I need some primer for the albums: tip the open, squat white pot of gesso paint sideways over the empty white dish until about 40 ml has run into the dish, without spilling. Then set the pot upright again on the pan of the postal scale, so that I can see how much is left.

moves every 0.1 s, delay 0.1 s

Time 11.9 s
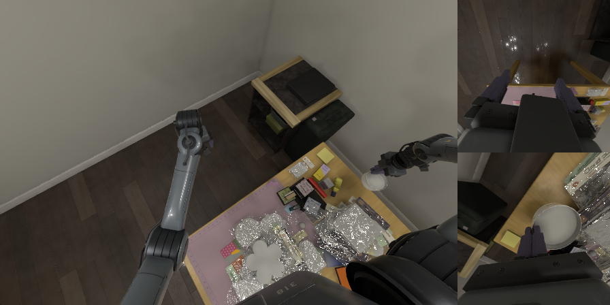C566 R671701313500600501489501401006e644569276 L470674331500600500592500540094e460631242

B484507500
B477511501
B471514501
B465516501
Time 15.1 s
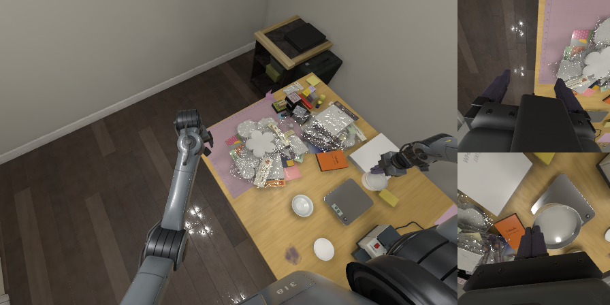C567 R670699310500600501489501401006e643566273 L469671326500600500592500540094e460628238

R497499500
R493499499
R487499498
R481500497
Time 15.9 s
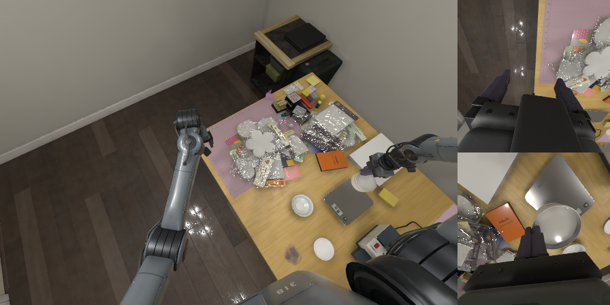C567 R653700308500600499490499400006e642563275 L469671326500600500592500540094e460628238

R453509500499500501500
R452511499498500501500
R453513498
R453514498499500501500
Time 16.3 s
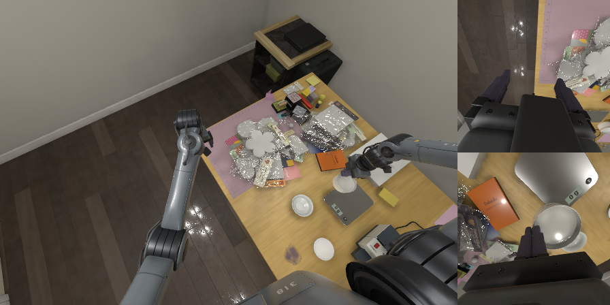C567 R632705308499600498490498400006e645574268 L469671326500600500592500540094e460628238

R453515495499499501500
R453514491498499501500
R456513487
R459512485500500500500
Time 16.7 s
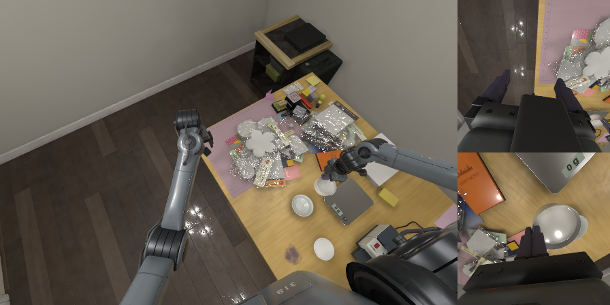C567 R612711304498600496491496400006e643590262 L469671326500600500592500540094e460628238

R464513485502500500500
R469513486503500500500
R476511488504500500500
R482509491504500500500
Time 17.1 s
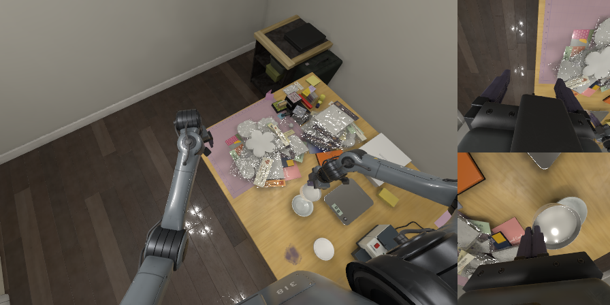C567 R598717298499600501492501400006e641599258 L469671326500600500592500540094e460628238

R489508493504500500500
R493508496504500500500
R498506498504500500500
R500504500
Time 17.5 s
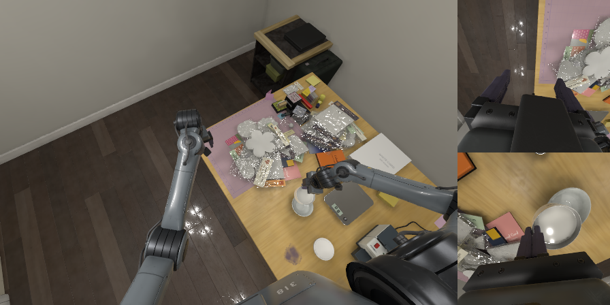C567 R594720296499600507491507401006e641601255 L469671326500600500592500540094e460628238

R501501500501500500500
hold
hold
hold
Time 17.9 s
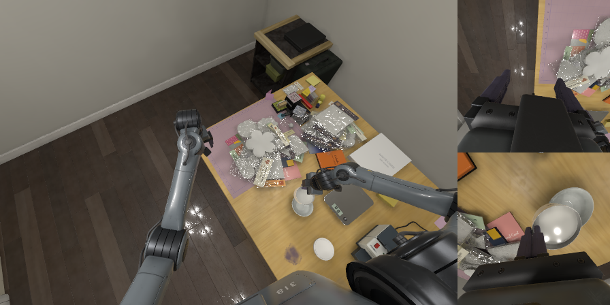C567 R595721296499600509491508401006e641601255 L469671326500600500592500540094e460628238

R501499500501499500500
R502499499503499499500
R503498497506500499500
R504497496509500499500
R504496496509500499500
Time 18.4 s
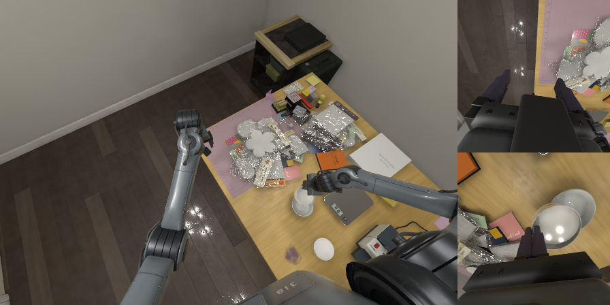C567 R595720296500599515492515401006e643598253 L469671326500600500592500540094e460628238

R502495497509500500500
R501495499509500500500
R501495498508500499500
R499495498508499499500
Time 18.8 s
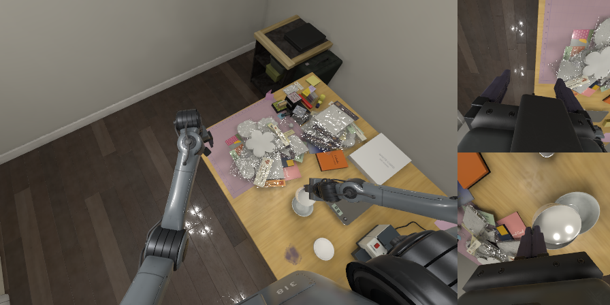C567 R596719295501596529492529405006e645595251 L469671326500600500592500540094e460628238

R500494498508500499500
R500494498508500500500
R500495498507500500500
R500496499505500499500
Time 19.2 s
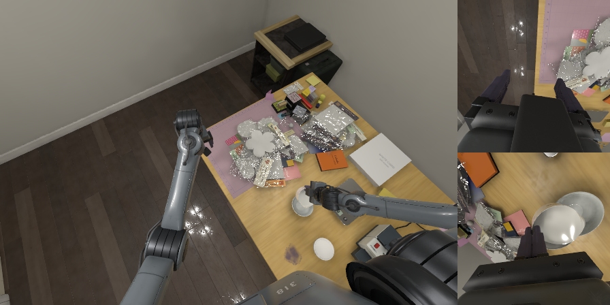C567 R596716294502592540493540409006e646594249 L469671326500600500592500540094e460628238

R500498499503500499500
hold
hold
R500499500
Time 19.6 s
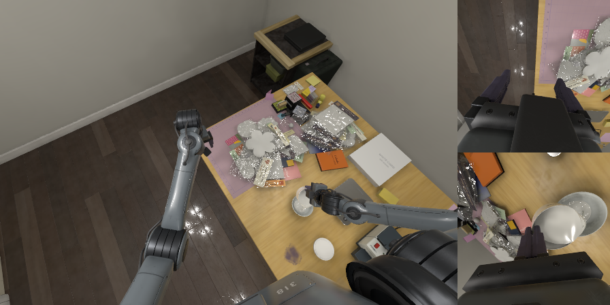C567 R596716293503590544493544410005e646595247 L469671326500600500592500540094e460628238

hold
hold
hold
hold
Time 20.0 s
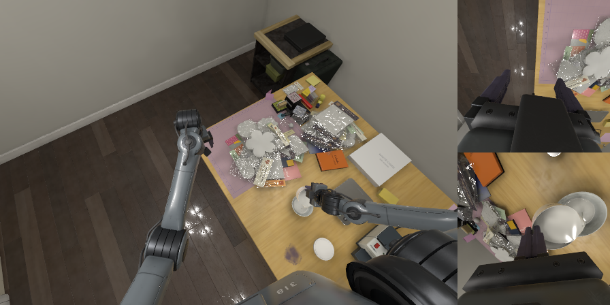C567 R596715293502590544493544410005e646594248 L469671326500600500592500540094e460628238

hold
hold
hold
hold
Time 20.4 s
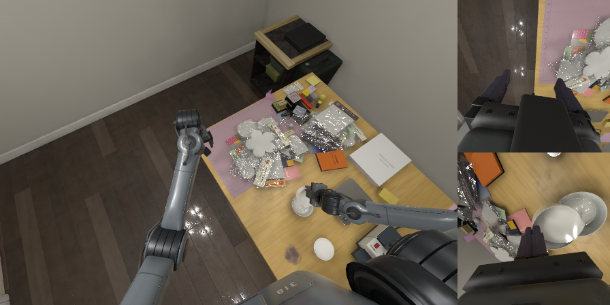C567 R596715293502590544493544410005e646594248 L469671326500600500592500540094e460628238

hold
hold
hold
hold
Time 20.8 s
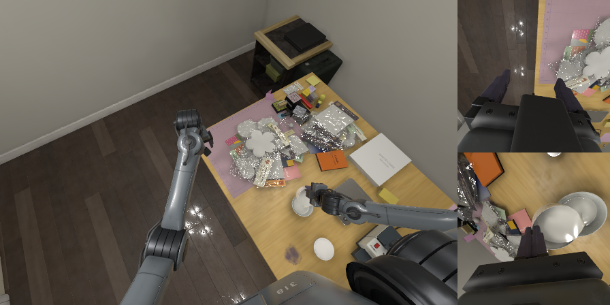C567 R596715293502590544493544410005e646594248 L469671326500600500592500540094e460628238

hold
hold
hold
hold
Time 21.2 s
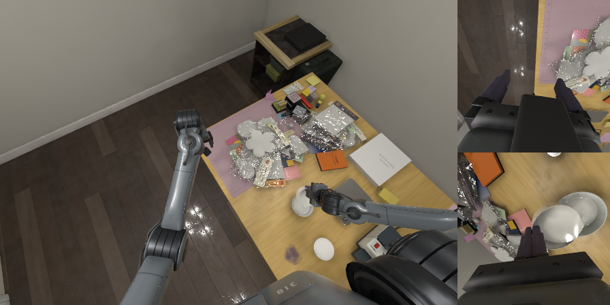C567 R596715293502590544493544410005e646594248 L469671326500600500592500540094e460628238

hold
hold
hold
hold
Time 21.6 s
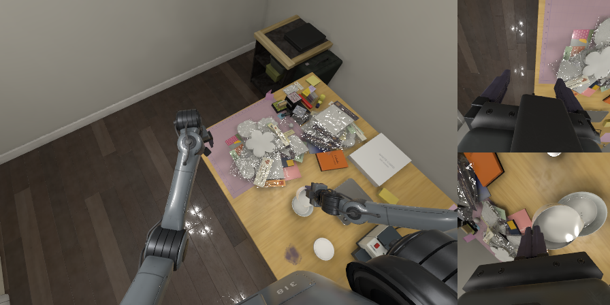C567 R596715293502590544493544410005e646594248 L469671326500600500592500540094e460628238

hold
hold
hold
hold
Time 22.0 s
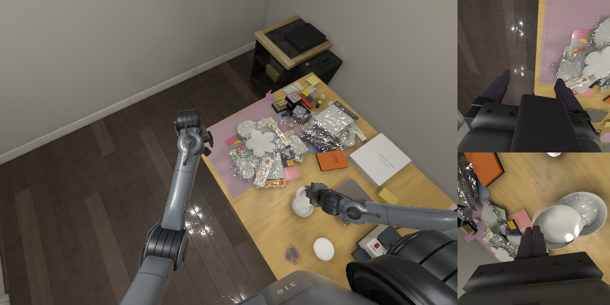C567 R596715293502590544493544410005e646594248 L469671326500600500592500540094e460628238

hold
hold
R500500500
R500501501498500500500
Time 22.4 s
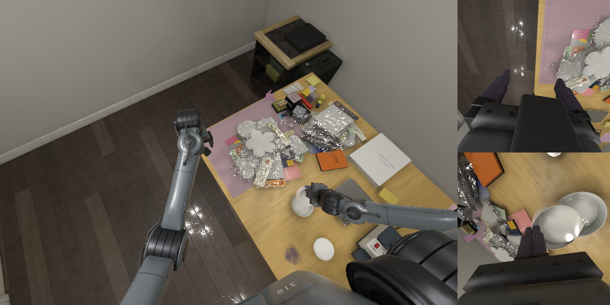C567 R596715293502590544493544410005e646594248 L469671326500600500592500540094e460628238

R500503501496500501500
R500505502492500501500
R500507502488500501500
R500507503486500501500
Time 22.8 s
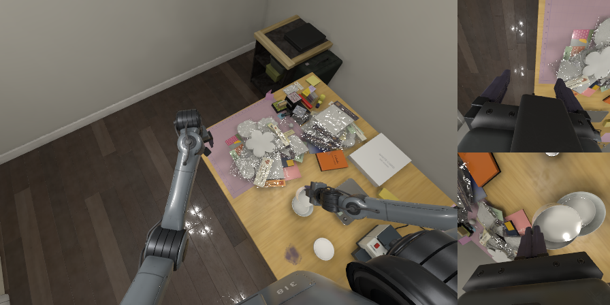C567 R596717294501593536493536407005e645595250 L469671326500600500592500540094e460628238

R501508503485500501500
R501507501486500501500
R500506500489500501500
R500504501493500500500
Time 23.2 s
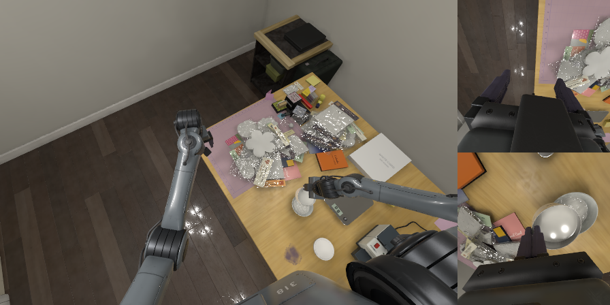C567 R596721295500599516493516402005e643599253 L469671326500600500592500540094e460628238

R500502501495500500500
R500501500
R501501500497500500500
R500502501497500500500
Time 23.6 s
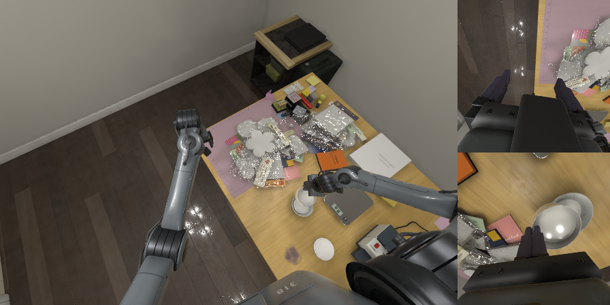C567 R596722295500599510493510401005e641601254 L469671326500600500592500540094e460628238

R500501502498500500500
R500501500498500501500
R500501500497500501500
R500501500497500500500
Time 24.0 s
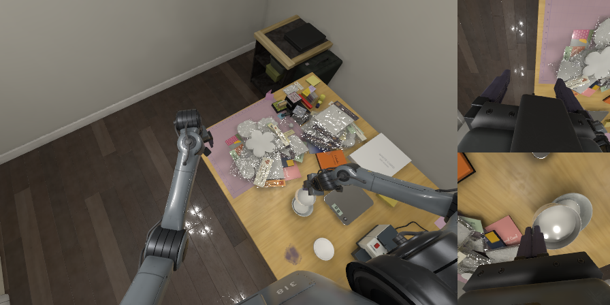C567 R597723295499600506493506400005e640602255 L469671326500600500592500540094e460628238

R500501500497500500500
R500501500
R500501501498500500500
R500501500497500500500
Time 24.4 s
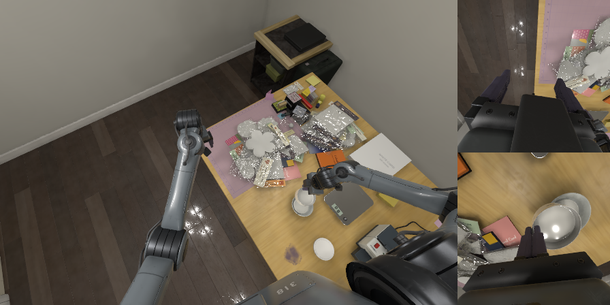C567 R596723296499600503493503400005e639604255 L469671326500600500592500540094e460628238

R500501501497500500500
R500500501497500500500
R500501500
R500501500498500500500
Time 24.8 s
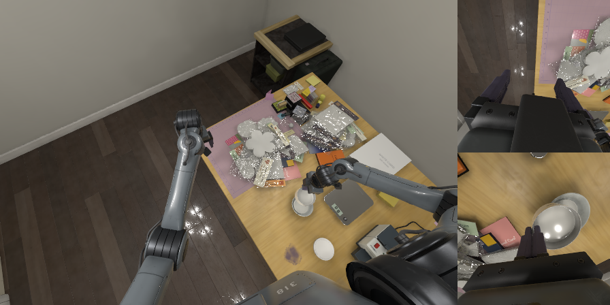C567 R596724296499600499493499400005e638605256 L469671326500600500592500540094e460628238

R500501500497500500500
R500500501497500501500
R500501500
R501501500498500500500
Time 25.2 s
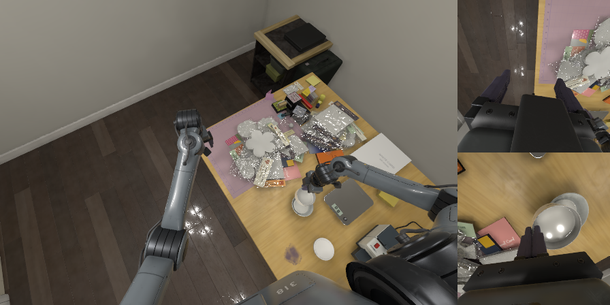C567 R596724296498600495493495400005e637607257 L469671326500600500592500540094e460628238

hold
hold
hold
hold
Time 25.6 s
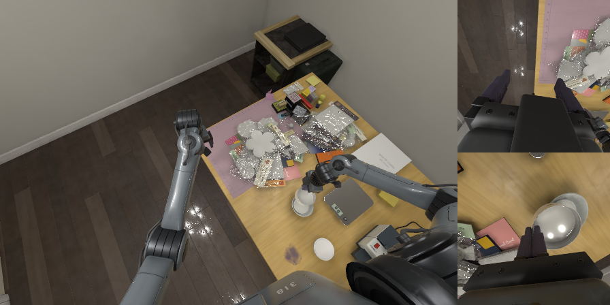C567 R597725296498600494493494400005e637607257 L469671326500600500592500540094e460628237

hold
hold
hold
hold
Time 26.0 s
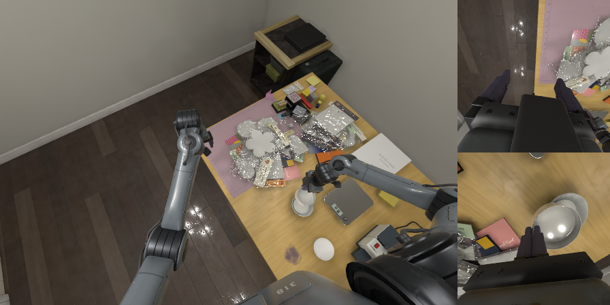C567 R597725296498600494493494400005e637607257 L469671326500600500592500540094e460628238

hold
hold
hold
R504499501500501500500
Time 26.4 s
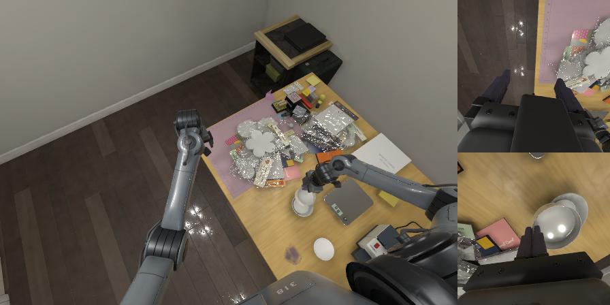C567 R597725296498600494493494400005e637607257 L469671326500600500592500540094e460628238

R510498502
R519498504500502500500
R528497506500503500500
R537496507500504500500
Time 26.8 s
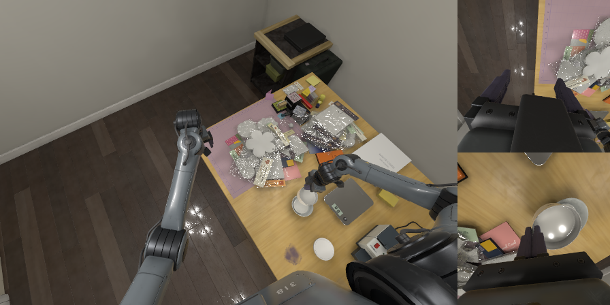C567 R603724297498600494490494401005e639603258 L469671326500600500592500540094e460628238

R545495508500504500500
R548495507500505500500
R550496505500505500500
R550497501500505500500
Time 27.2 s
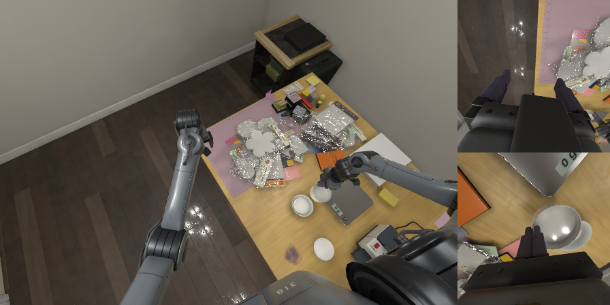C567 R622722300497600495483494402005e642596258 L469671326500600500592500540094e460628238

R551497498500505499500e505491497
R550498494500505499500
R549499490499504500500
R548500489500504500500
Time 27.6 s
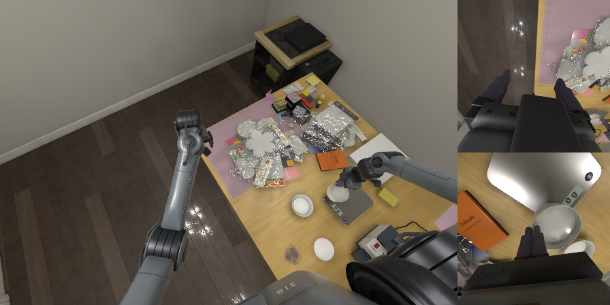C567 R644722298497600495476494403005e644593257 L469671326500600500592500540094e460628237

R545502490500504499500
R538507491500503499500
R528511494500503500500
R518515495
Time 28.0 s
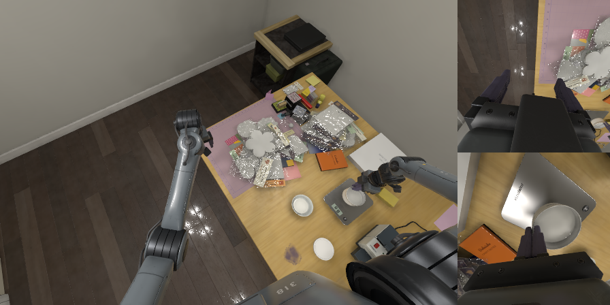C567 R662724294497600495471494404005e642597256 L469671326500600500592500540094e460628238

R511517497
R504517499
R501515500
R500510500
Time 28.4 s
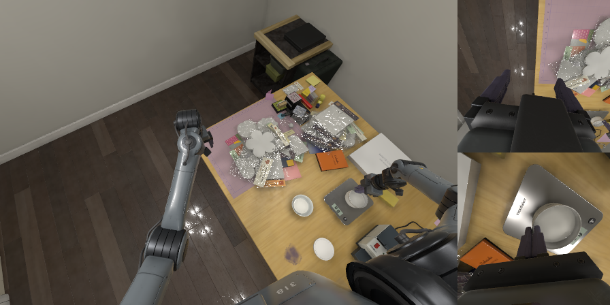C567 R666731293497600495470494405005e637606259 L469671326500600500592500540094e460628238

R500506500
hold
R500501499
hold
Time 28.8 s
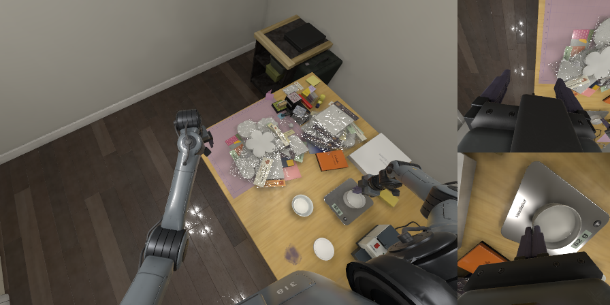C567 R666734294497600495470494405005e635608259 L469671326500600500592500540094e460628238

hold
hold
hold
R499501500500501500523
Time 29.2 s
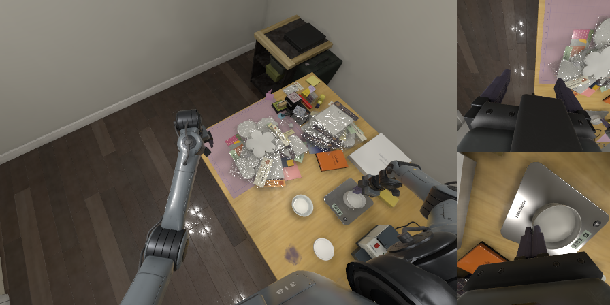C567 R667734293498600495470494405005e635608259 L469672326500600500592500540094e460628237

hold
hold
hold
hold
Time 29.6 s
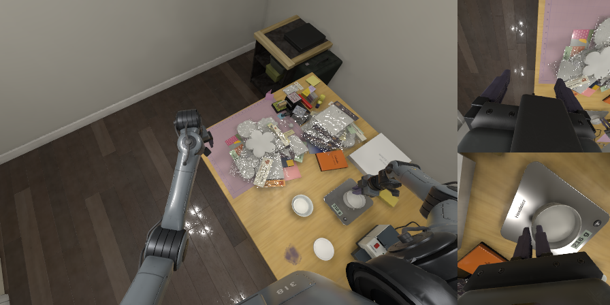C567 R666734293498600495469494405028e635608259 L469672326500600500592500540094e460628237

hold
R501499500
R501497500
R500493500500500500532
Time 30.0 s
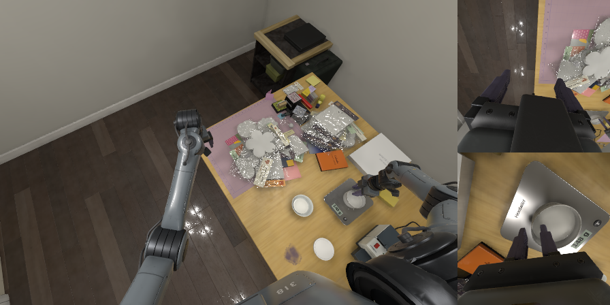C567 R666734293497600495469494405028e635608259 L469671326500600500592500540094e460628237

R500487500
R501481500
R502473500
R501467501
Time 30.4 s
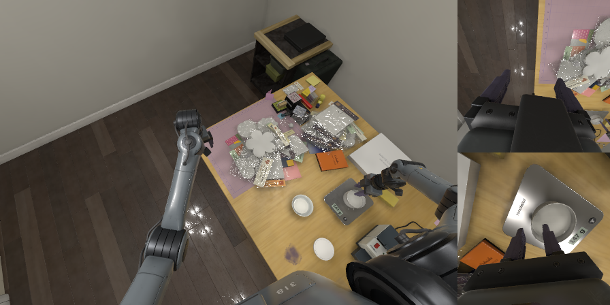C567 R667727293498600495469494405051e642598256 L469671326500600500592500540094e460628238

R500467501
R500471501e510457510
R500473500e505455521
R501476501e497455531
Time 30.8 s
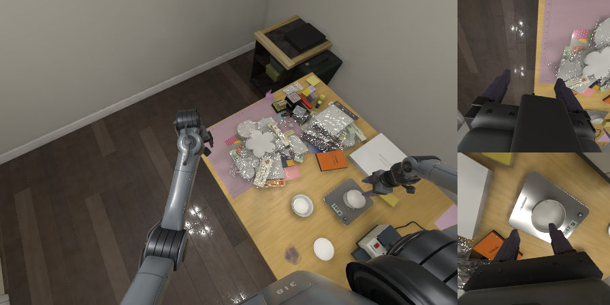C567 R667713294498600495469494405060e647579260 L469672326500600500592500540094e460628237

R499482501500499500500e486461543
R497484500500499501500e480469545
R497485498e484477533
R499486499
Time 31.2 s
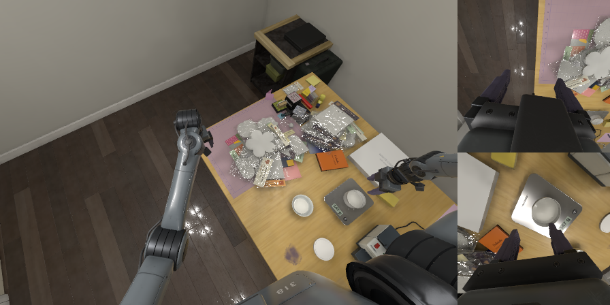C567 R666705293497600494470494405060e640565278 L469671326500600500592500540094e460628238

R501490501
hold
hold
R500500500
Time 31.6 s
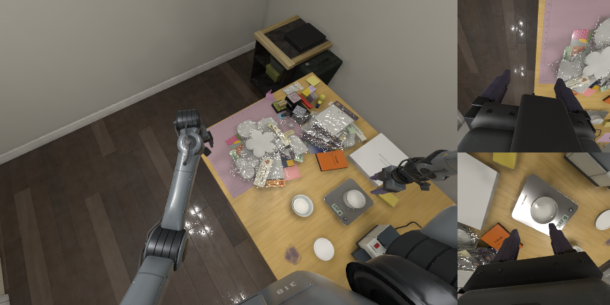C567 R666702293497600495470494405060e639563280 L469671326500600500592500540094e460628237

hold
hold
hold
hold
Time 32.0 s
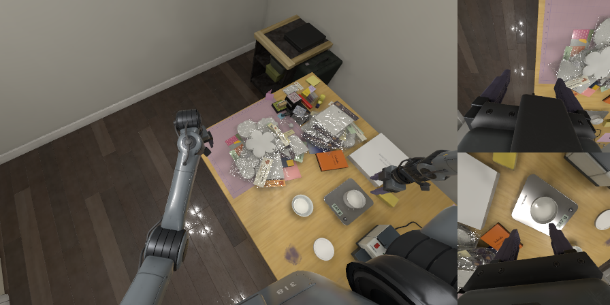C567 R666701293497600495470494405060e639562280 L469671326500600500592500540094e460628238

hold
hold
hold
hold
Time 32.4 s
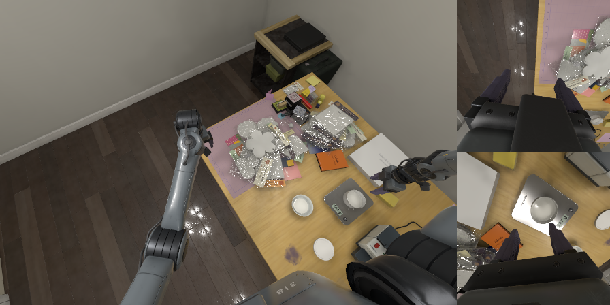C567 R666701293497600495470494405060e639562280 L469671326500600500592500540094e460628238

hold
hold
hold
hold
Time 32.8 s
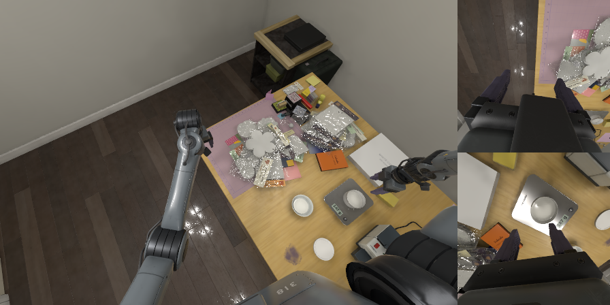C567 R666701293497600495470494405060e639562280 L469671326500600500592500540094e460628238

hold
hold
hold
hold
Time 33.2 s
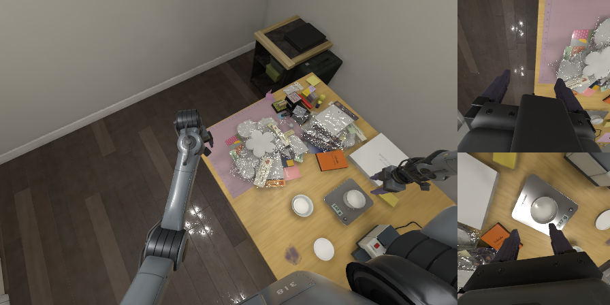C567 R666701293497600495470494405060e639562280 L469671326500600500592500540094e460628238

done
